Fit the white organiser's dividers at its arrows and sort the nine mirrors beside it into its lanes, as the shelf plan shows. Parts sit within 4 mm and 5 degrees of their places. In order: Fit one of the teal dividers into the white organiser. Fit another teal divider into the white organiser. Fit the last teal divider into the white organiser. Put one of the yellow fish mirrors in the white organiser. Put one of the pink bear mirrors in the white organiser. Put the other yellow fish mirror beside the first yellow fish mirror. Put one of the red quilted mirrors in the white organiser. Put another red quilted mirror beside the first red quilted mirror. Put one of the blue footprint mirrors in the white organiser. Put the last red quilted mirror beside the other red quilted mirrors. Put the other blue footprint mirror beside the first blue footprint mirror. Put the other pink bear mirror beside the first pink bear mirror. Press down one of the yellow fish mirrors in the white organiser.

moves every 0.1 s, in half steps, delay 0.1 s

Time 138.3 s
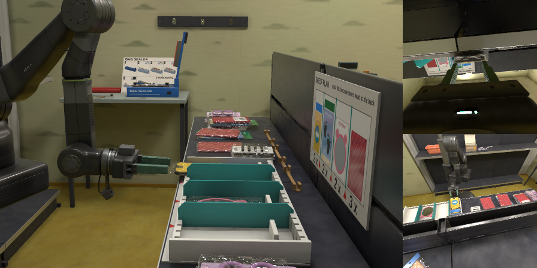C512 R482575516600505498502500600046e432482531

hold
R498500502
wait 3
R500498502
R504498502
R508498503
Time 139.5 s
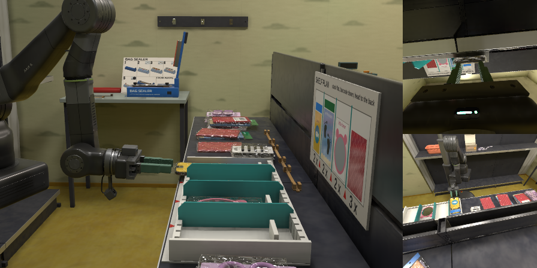C512 R484576516600505498502500600039e432482531

R510498503
R510498503
R510498503
R510498503
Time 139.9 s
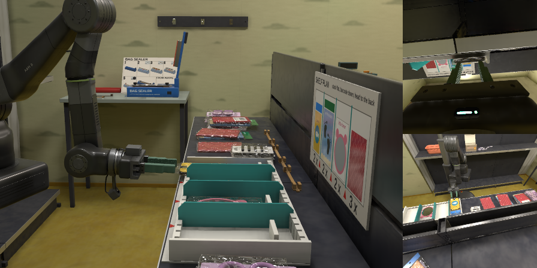C512 R487575516600505498502500600039e432482532

R510498501
R508498501
R508500501
R510502503
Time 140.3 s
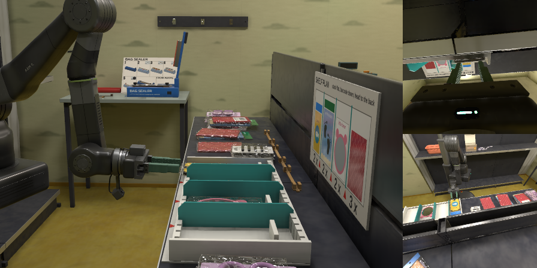C512 R489575516600505498502500600039e433482533

R510502503
R510500501
R510498499
R508498499
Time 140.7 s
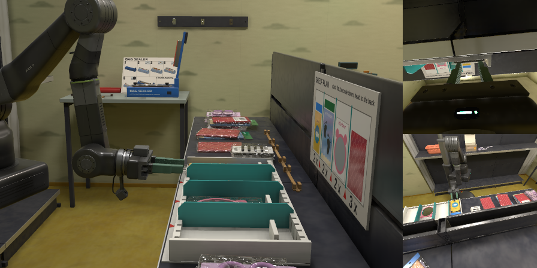C512 R492576516600505498502500600039e433482533

R508498501
R508498501
R510498501
R510498501
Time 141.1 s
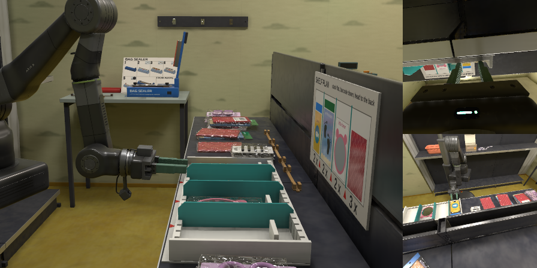C512 R494576516600505498502500600039e433482534

R510498501
R508498501
R506498500
R504498502
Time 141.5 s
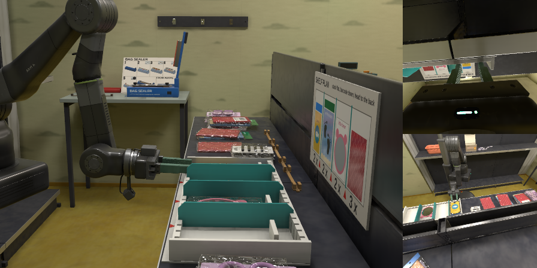C512 R496576516600505498502500600039e433482534

hold
hold
hold
R498496500
R500492500
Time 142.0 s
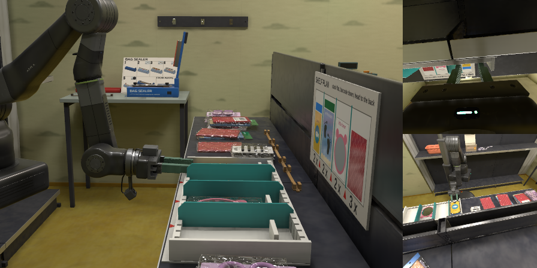C512 R497575516600505498502500600039e433482534

R504492500
R508496503
R512498503
R514500501
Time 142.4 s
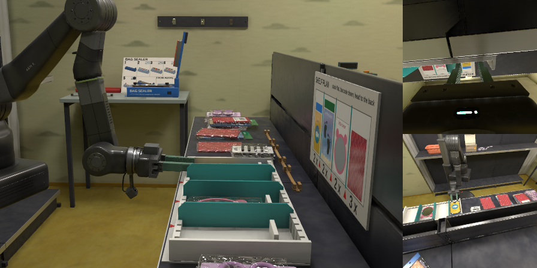C512 R498574516600505498502500600039e433481535

R512498501
R508498501
R504498500
hold
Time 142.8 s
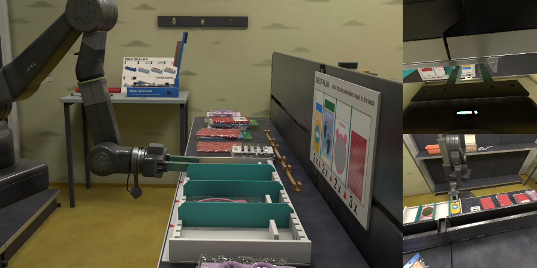C512 R501574516600505498502500600039e433482535

hold
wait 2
R500500502
R500502502
R500504502
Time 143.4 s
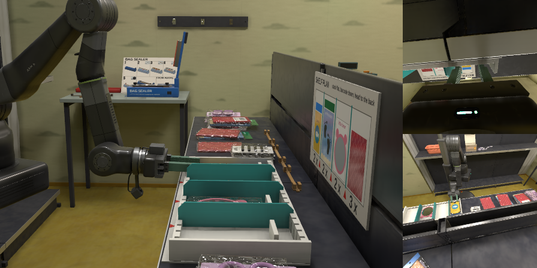C512 R501575516600505498502500600039e433482535

R498504502
R498506502
R498498502
hold
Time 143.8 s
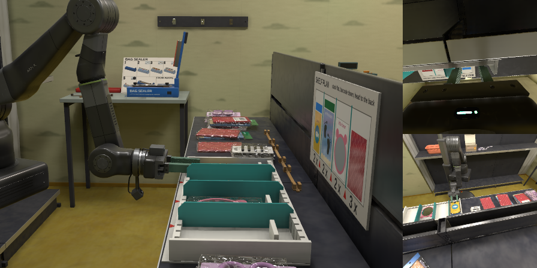C512 R501575516600504498502500600039e434483535

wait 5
R498500500
hold
R498502500
R496502502
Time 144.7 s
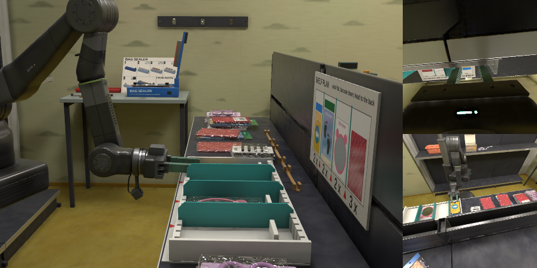C512 R501575516600505498502500600039e434482535

R494502502
R494502502
hold
hold
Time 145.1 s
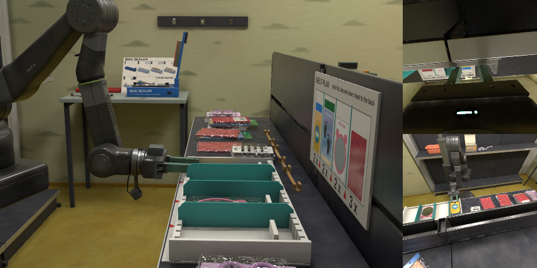C512 R500575516600504498502500600039e434483535

hold
R498500502
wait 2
R496500502
R494500502
R492500501
hold
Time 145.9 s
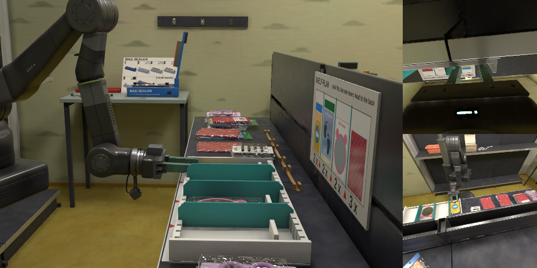C512 R499575516600505498502500600039e433482535

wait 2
R498496500500500500496
R498490500500500500486
R498482502502502500500
R500476502506502502488
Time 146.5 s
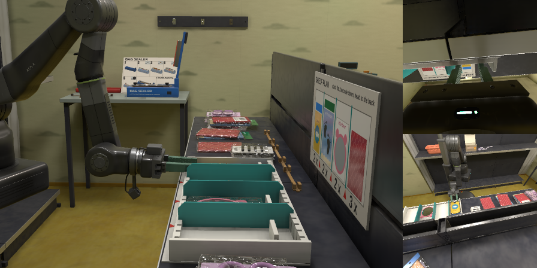C512 R499574515600505498502500600025e432481535

R502478502514504503500
R502484502522506503500
R504492500530506504500
R506494498534508506500
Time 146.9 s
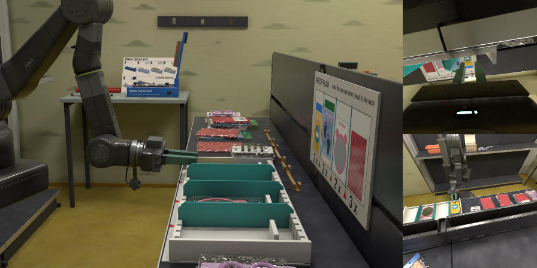C512 R500570516600508495506487599021e429476538

R508496499534508506500
R506494500534508504500
R506496500534510506500
R506496498534510506500
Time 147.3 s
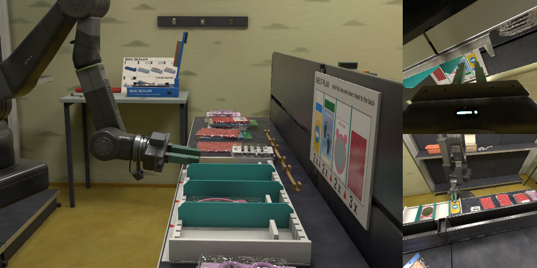C512 R502569515599514492513462592021e427472540

R506494498534508506500
R504496498534508506500
R504494500534508506500
R506494500534508504500
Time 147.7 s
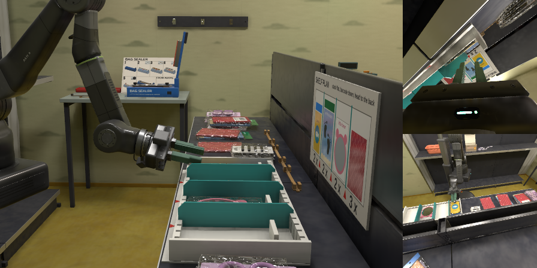C512 R503569515597521490521441578021e424469542

R506496500534510504500
R506498502534510506500
R506498502534508506500
R506498502534508506500
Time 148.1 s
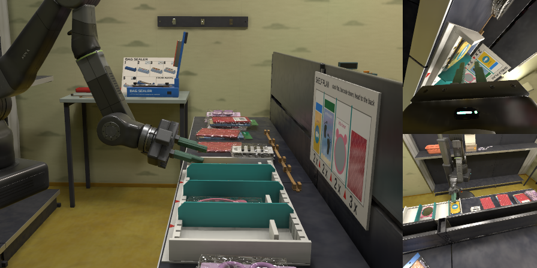C512 R505568515595528490528424559021e421466543

R506498500534508506500
R506496500534508506500
R504496500534508506500
R504496502534508504500
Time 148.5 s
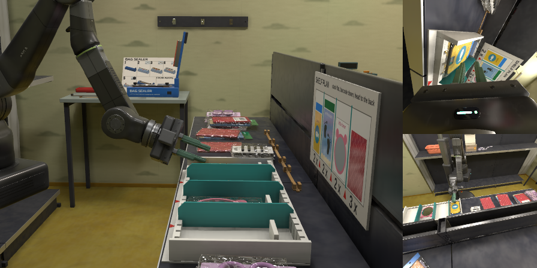C512 R507568515593535492535414536021e419464543

R506496502534508504500
R506496502534508506500
R504498502530508506500
R504502502526506504500
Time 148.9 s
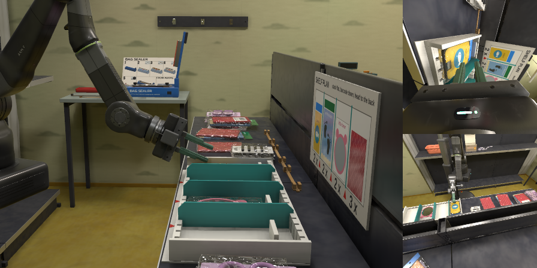C512 R508567515591541496541409511021e417463542

R502510502518504503500
R502518502510502501500
R500516502
R498512500500500500500
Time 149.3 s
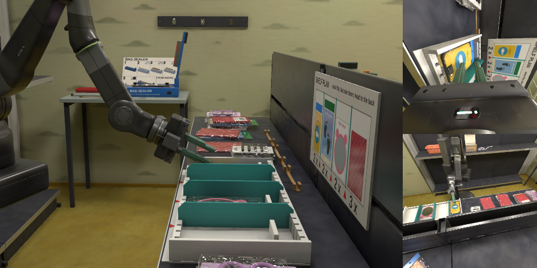C512 R509570515591542498542409499021e419465541

hold
hold
hold
R500500502
R498502502
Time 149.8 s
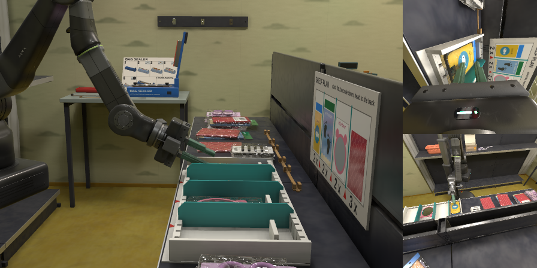C512 R509571515591542498542409499021e420465541

R498504502
hold
R500502502
R500504502
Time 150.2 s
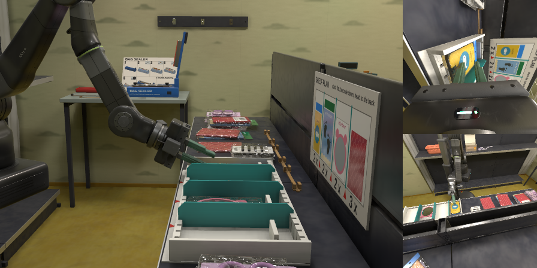C512 R509572515591542498542409499021e420466541

R500504502
R498504502
R498498502
hold
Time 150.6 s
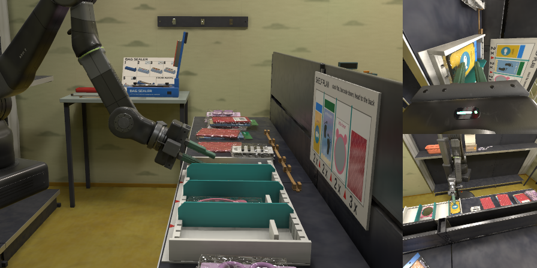C512 R509573515591542498542409499021e421466541

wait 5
R498500502
R498502502
hold
R496502502
hold
R494502502
